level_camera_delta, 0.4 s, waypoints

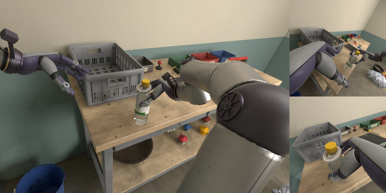R 45 395 551, -70 71 10, 13 -1 99, 84, tips 17 1 137, 27 101 138, 6 101 138, -16 102 134. L -179 279 440, 79 62 -2, -3 1 -100, 104, tips 17 9 137, 28 -111 139, 5 -112 138, -17 -112 134. Camera 535, 7 58 81, 99 -11 0

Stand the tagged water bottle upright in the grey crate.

R500508500500500501492t500504500i500495500m500495500r500496500 L500500500500500500499t500499500i500500500m500500500r500500500
